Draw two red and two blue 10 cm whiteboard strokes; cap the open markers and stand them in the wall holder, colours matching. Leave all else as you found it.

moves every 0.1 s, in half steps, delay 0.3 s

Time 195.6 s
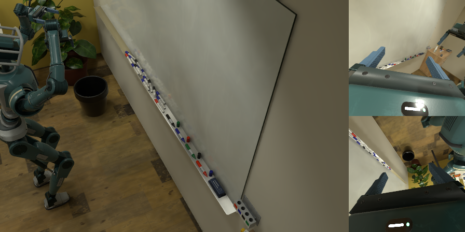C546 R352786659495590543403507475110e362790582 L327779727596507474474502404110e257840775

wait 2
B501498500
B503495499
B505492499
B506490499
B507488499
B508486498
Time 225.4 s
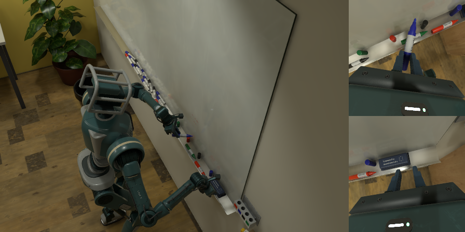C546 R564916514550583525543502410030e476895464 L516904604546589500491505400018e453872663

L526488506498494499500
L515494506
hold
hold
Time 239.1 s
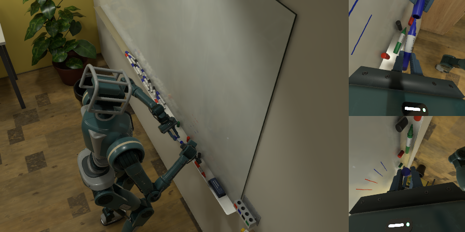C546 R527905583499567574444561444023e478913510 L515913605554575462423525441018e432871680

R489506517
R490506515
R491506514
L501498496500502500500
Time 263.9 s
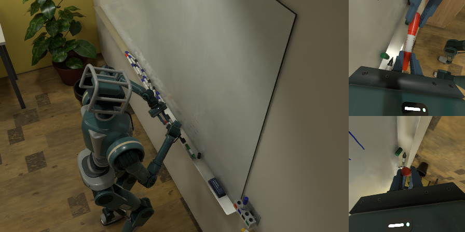C546 R507908621500567574444561444023e471912531 L498913638554574460422525442018e401858691

hold
R501500498 L499496502
R502500494 L496492505
R509496482 L491488518504500501500
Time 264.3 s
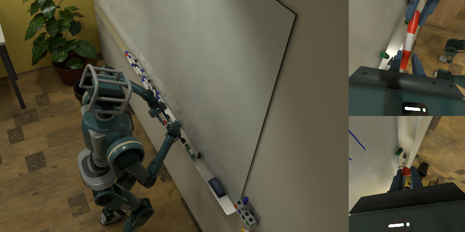C546 R507908621501567574444562445023e471912531 L498914638553575460422525443027e401858691

R519490462498498499500 L488488536509502504500
R531482435496496494500 L493500564518506509503
R546474408490494486500 L506522592530508516500
R554468388487490478500 L513536601538508519495
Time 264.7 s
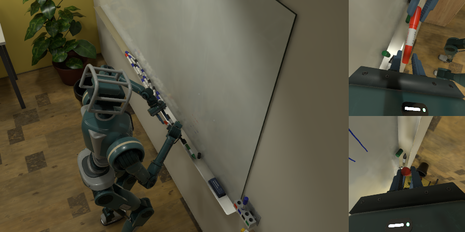C546 R509907617500568574444561444023e472913529 L496912642552576462422526444027e399856692

R557464378483486472500 L515536589535508515500
R557462374481484467500e571470405 L511526566525506512500
R558462370479484466500e578452375 L507516539514504508500
R559462368479484466500e571436358 L504508519507502503500
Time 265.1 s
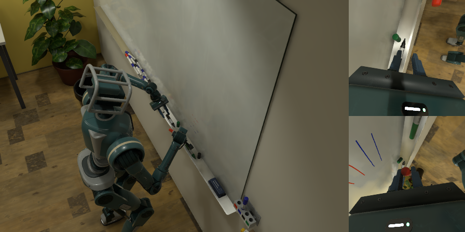C546 R519901595506573568458564435023e481911516 L498917661541588479415529455025e403855692

R561460369479484466500e552424357
R559460373481486467500e524430374
R559460373481486467500e501440396
R558462370479484466500e488448408
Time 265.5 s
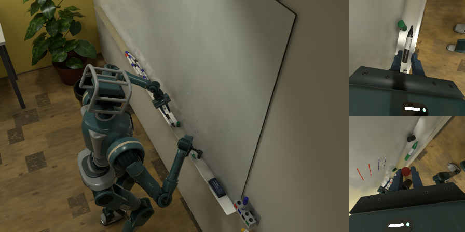C546 R532892567518580557482560422023e495899488 L499920666538591484414529459025e405855691

R560460371479484466500e478450417
R562460372481486467500e470456427
R562460372481486467500e465464440
R560460371479486466500e467474453
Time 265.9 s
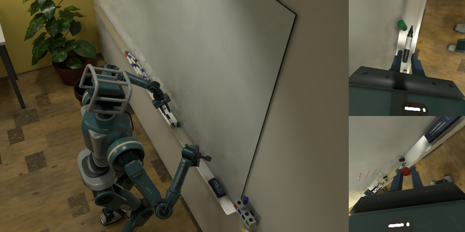C546 R544884540532581549505550413023e493887468 L499920666538591484414529459025e405855692

R559458373479486466500
R559458373478486468500
R561458374479486466500
R563460381481488467500
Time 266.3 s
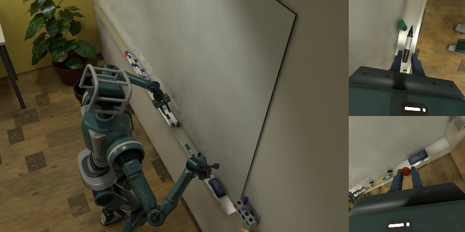C546 R556875513547578542525533409023e486881457 L499920666538591484414529459025e405855692

R563466391482490469500
R563474413484492475500
R563486441487494482500
R563494470492496488500
